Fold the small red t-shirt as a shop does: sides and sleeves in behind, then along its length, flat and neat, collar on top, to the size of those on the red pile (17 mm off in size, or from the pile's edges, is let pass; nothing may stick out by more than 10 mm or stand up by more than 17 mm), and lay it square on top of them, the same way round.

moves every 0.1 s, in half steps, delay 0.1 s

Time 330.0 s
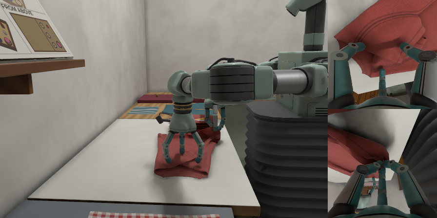C511 R552574528496588453578473443000t500494648i507505648m492504648e573527623 L514582471500600500503500600090t500553647i545474647m454473647e538515405

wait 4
L502496501
hold
hold
L502502501500502500500
L502508501
L502512501
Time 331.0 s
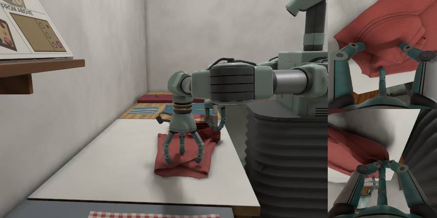C511 R552574528496588453578473443000t500494648i507505648m492504648e573527623 L514582471500600500503500600090t500553647i545474647m454473647e538515405

L503514499
L503510499
L503508499
hold
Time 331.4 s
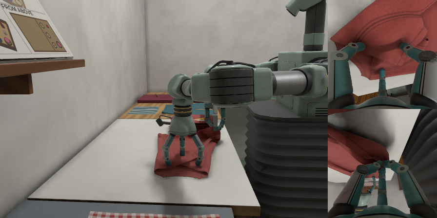C511 R552574528496588453578473443000t500494648i507505648m492504648e573527623 L514585471500600500503500600090t500553647i545474647m454473647e538516406

hold
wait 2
R503498499 L502500495
R503498497 L502502490
R506498496 L502502486
